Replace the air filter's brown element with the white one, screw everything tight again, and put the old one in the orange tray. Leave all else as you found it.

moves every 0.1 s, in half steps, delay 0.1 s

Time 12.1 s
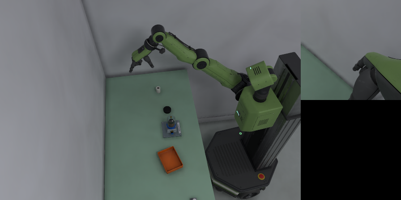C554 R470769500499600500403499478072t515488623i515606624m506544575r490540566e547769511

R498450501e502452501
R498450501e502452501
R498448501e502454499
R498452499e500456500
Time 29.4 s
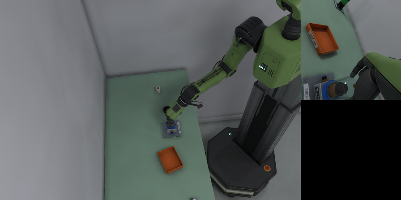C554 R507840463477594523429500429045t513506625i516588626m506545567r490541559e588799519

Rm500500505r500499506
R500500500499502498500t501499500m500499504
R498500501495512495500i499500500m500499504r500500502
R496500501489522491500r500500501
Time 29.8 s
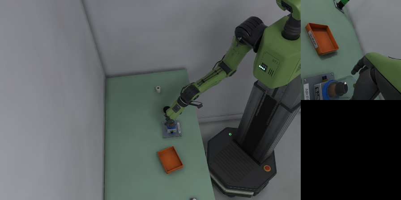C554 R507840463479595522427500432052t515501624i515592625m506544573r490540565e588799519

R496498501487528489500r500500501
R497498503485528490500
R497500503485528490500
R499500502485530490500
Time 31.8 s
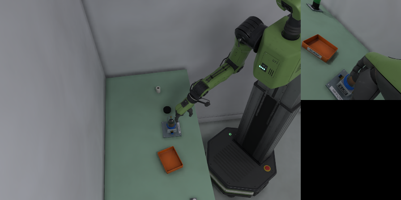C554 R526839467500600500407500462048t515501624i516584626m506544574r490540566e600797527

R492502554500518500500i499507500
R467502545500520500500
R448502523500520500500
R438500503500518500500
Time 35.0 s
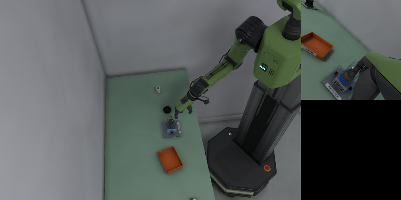C554 R522838470500600500405500468046t515501625i516582626m506544574r490540566e597795531

R467498515500514500500i499508500
R461498503500512500500i499511499
R459500487i500514499
R461500471i501517499
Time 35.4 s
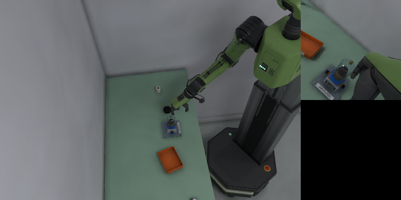C554 R516838472500600500403500476047t515501624i513582626m506544574r490540566e591795531

R472498458500496500500i502517498
R488498449500490500500i504510499
R508496454500486500500i505503500
R522496467501486502500i504498501
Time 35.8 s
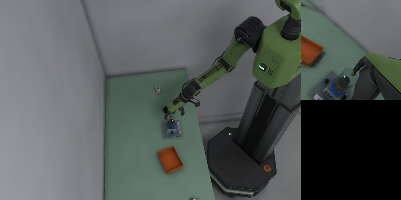C554 R513838464500600500404500471056t515501625i515601624m506544574r490540566e589798523

R531498485500488500500i502496501
R536502496500490500500i500494501
R538502508500492500500i499491501
R537502521i499488502
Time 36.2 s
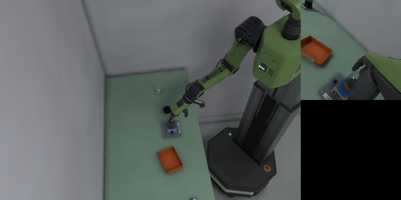C554 R520838462499600500407499463056t515501625i520602624m506544574r490540566e595798523

R528500534500504500500i497486502
R514500544499510498500i495486502
R494504545501514498500i493491501
R473504539501516498500i494499500
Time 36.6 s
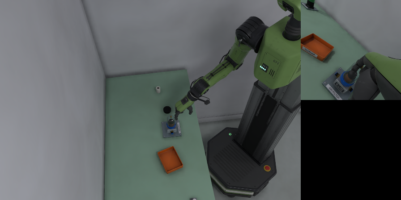C554 R523838469500600500405500468048t515501625i517584626m506544574r490540566e597795531

R462500521500514500500i497503499
R457498504500512500500i498507499
R459498487500508500500i499511499
R461498473500502500500i500515499
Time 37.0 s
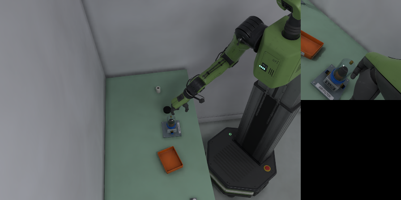C554 R516838472500600501403501476045t515501624i513579626m506544574r490540566e591795531

R470498461498496501500i500517499
R484496449498490501500i502515499
R505496451501486502500i504506499
R521496465501484502500i504500500
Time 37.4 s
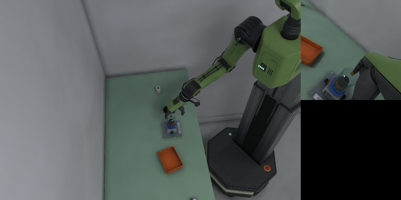C554 R512838464500600500404500471056t515501625i513600624m506544574r490540566e589798523

R533498483500486500500i503496501
R536500496500490500500i502494502
R538500508i501491502
R539502520i499488502
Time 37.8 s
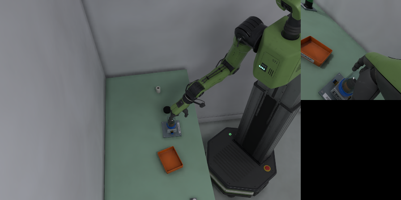C554 R520837462500600500407500464057t515501625i520602624m506544574r490540566e594798523

R530502533500504500500i497486502
R514502544500508500500i495486502
R493504548501514498500i493490501
R474504540501516498500i493497500
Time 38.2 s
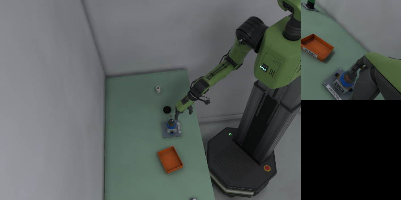C554 R523838469499600500405500468049t515501625i516587626m506544574r490540566e597795531

R462500519500514500500i498503500
R461498503500512500500i500506500
R466498489i501506499
R469498478
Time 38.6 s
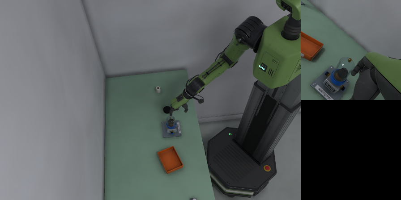C554 R516838471500600500403500476050t515501624i514590626m506544574r490540566e591795530

R477500471500496500500
R488500464500492500500i502505500
R503498460500488500500i504508500
R513500459500486500500i504505500
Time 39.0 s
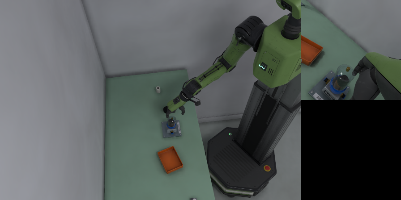C554 R513838465500600500404500472053t515501624i513595625m506544574r490540566e589798523

R505500467
R488500478i500498500
R468504503500506500500
R455506519500514500500i499498500
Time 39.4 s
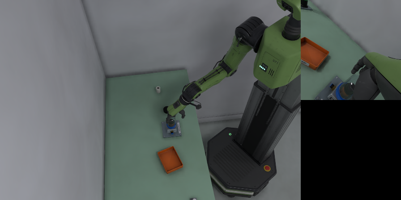C554 R511838461500600500405500469052t515501625i516593625m506544574r490540566e587799519

R467504517500512500500
hold
hold
hold
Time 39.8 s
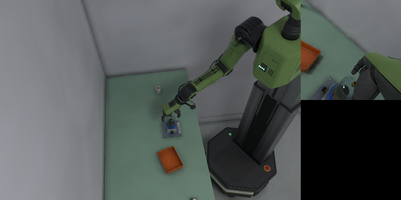C554 R507838463500600500403500475052t515501625i515592625m506544574r490540566e584798520

Rt500504500i500495500
Ri500494500
Rt500504500i500494500
Rt500504500i500494500
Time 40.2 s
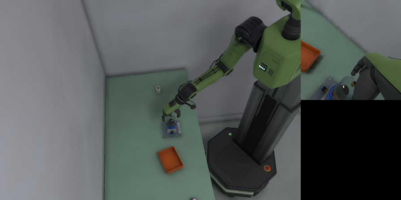C554 R506838463500600500403500475044t515505624i515586625m506544574r490540566e584798520

Rt500504500i500494500
Rt500504500i500494500
Rt500504500i500495500
Ri500495500
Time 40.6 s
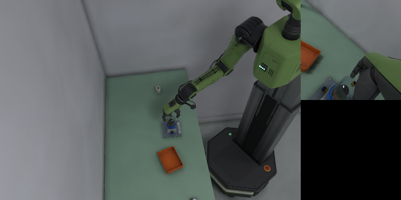C554 R506838463500600500403500475037t515510624i515579625m506544574r490540566e584798520

Rt500504500i500495500
Rt500504500i500496500
Rt500504500i500496500
Rt500504500i500501500
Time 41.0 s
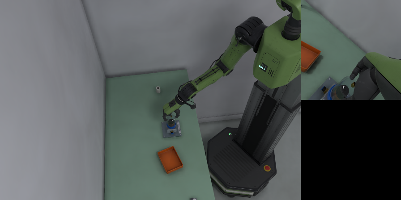C554 R506838463500600500403500475031t515514625i515575625m506544574r490540566e584798520

R500496500t500501500i500499500
R500474500500504500500t501506499i501493499m500500498r500500499
R500448500500506500500t501510499i501487498m500500497r500500497
R495424497500510500500t501512499i501487498m500500497
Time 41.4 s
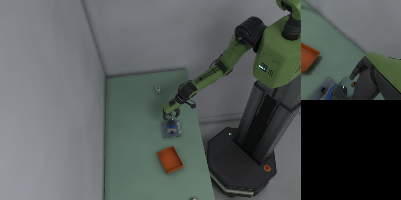C554 R506833464500600500403500477029t515515624i516574625m506544573r490540565e583798520

R483414492500512500500t501514498i501486497m500500497r500500497
R450434479500512500500i501487498m500500497r500500497
R419468464500508500500m500500497
R403498458m500500497r500500497
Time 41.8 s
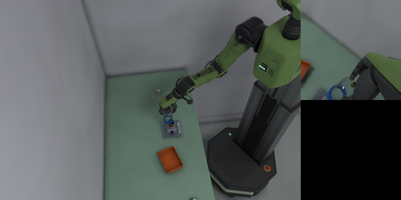C554 R495820458500600500401500485028t515516624i515574625m506544568r490540561e571796513

R406516460
R425546469500496500500t500513498i502486497m500500497r500501497
R451576480501492502500
R475594492501490502500m500500497r500501498
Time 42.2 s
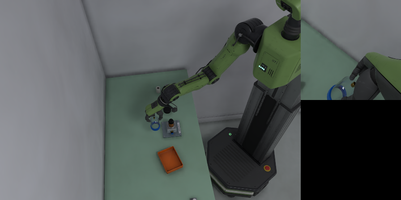C554 R480832452501600501402501481028t515516624i515573625m506544565r490541557e562794502

R491598498499490502500
R500586500499492502500
R502570501m500501499r500501499
R503550503500496500500
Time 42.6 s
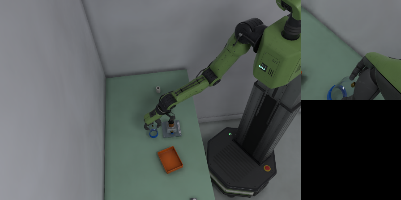C554 R480847452500600500403500477028t515515624i515573625m506544563r490542556e564795500

R502532501
R502516499
R500504500
hold
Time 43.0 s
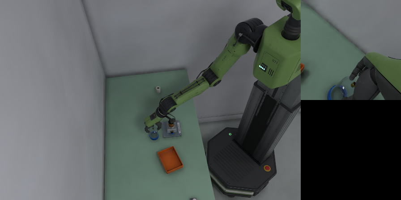C554 R480851452500600500403500476029t515515624i515573625m506545563r490543556e564795500

hold
Rt501510499i501490498
Rt500504500i500497500
Rt500499500i500501500
Rt500498500i500502500
Rt500497500i500503500
Rt500496500i500504500
Rt500491500i500512500m500499505r500498504
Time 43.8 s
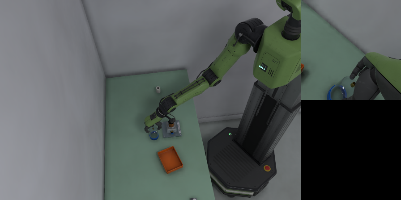C554 R480851452500600500403500476034t515512624i515577626m506545563r490543556e564795500

Rt500494500m500499506r500499505
Rm500500506r500499505
Rm500500506r500499506
R500496500m500500505r500499505
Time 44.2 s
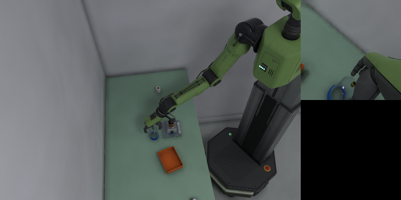C554 R480851452500600500403500476045t515506624i515588625m506544570r490541562e564795500

R500478500500502500500
R502454501500504500500m500500502
R514434504500506500500r500500501
R530428512498506501500
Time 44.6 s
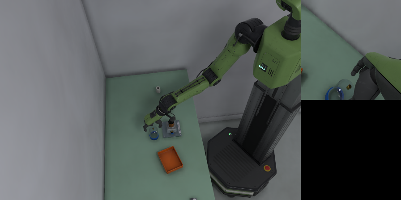C554 R481843453500600500402500478045t515506624i515588625m506544574r490540566e565795502

R556452524494510500500
R581480536489516497500
R592498541486518496500
R590506541484516496500
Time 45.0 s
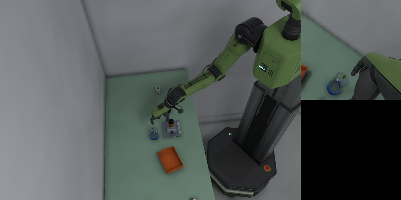C554 R496836459501600493401500488045t515506624i515588625m506544574r490540566e576797514

R571522532483514499500
R548536522481514499500
R524542510481516499500
R507538504481516499500
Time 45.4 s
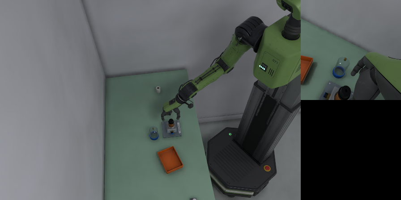C554 R507842464500598480400500499045t515506624i515588625m506544574r490540566e587797524

R500522500487510499500
hold
hold
R500500500
Rt501504500i500496500
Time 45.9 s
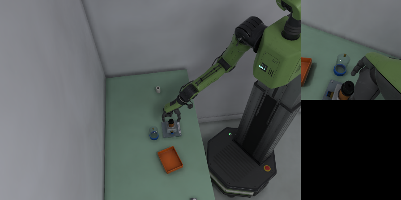C554 R507845464499597474400500503045t515506624i515588625m506544574r490540566e588797525

Ri500495500
Rt500504500i500495500
Rt500504500i500495500
Rt500504500i500495500
Rt500504500i500495500
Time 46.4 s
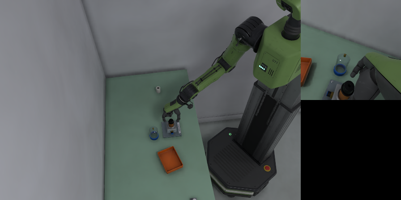C554 R507845464499597475400500503036t515511624i515581625m506544574r490540566e588797525

Rt500503500i500495500
Rt500504500i500495500
Rt500504500i500495500
Rt500504500i500495500
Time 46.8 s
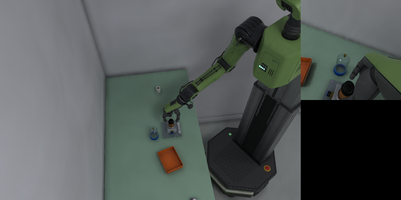C554 R507845464499597475400500503029t515515624i515574626m506544574r490540566e588797525

Rt500504500i500495500
Rt500504500i500495500
Rt500504500i500495500
Rt500505500i500495500
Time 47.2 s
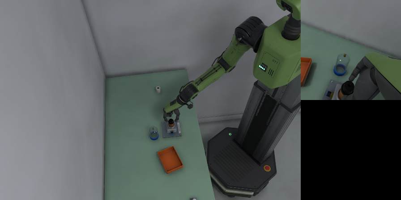C554 R507845464499597475400500503021t515520624i516568626m506544574r490540566e588797525

Rt500505500i500495500
Rt500505500i500494500
Rt500505500i500499500
Rt500505500
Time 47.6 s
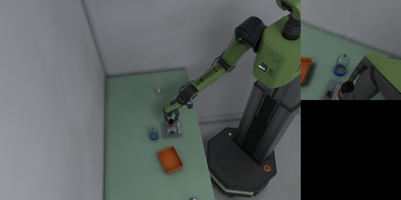C554 R507845464499597474400500503013t515526625i515565626m506544574r490540566e588797525

Rt500505500
Rt500508498i501487497m500500499r500500499
Rt501517495i503477493m500500497r500500497
Rt502524491i505471488
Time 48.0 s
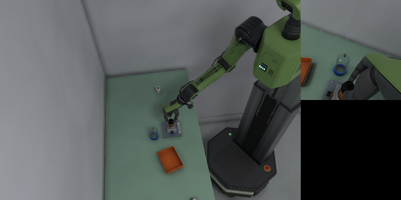C554 R507845464499597475400500503010t515529625i515564626m506544574r490540566e588797525

R500500500502498499500m500500497r500500497
R501500498510490499500t503524491m500500497r500500497
R501500496519480501500i505474489m500500497r500500497
R501498496523476502500m500500497r500500497
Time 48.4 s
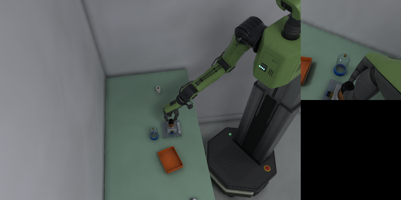C554 R506845464500598481400500496009t516529624i515562626m506544569r490540561e587797523

R503498495523474502500
R502500493521472502500t500524491m500500497r500501497
R502500493520472505500
R503498495520472505500m500500497r500501498
